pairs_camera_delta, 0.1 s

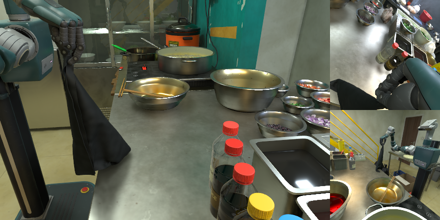R -218 -120 548, 2 90 43, 100 0 -5, 0, tips 17 42 124, 24 47 125, 6 48 125, -10 43 56, -22 42 51. Camera 1253, 0 -91 -43

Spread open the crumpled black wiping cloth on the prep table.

position x=-38 y=+19 z=+4 rotation rx=+0.0 ry=-8.8 rz=-3.6 thumb thumb_x=+4 thumb_y=+39 thumb_z=-24 index index_x=-6 index_y=-17 index_z=-9 middle middle_x=-3 middle_y=-20 middle_z=-13 ring ring_x=+0 ring_y=+0 ring_z=+0 little little_x=+0 little_y=+0 little_z=+0
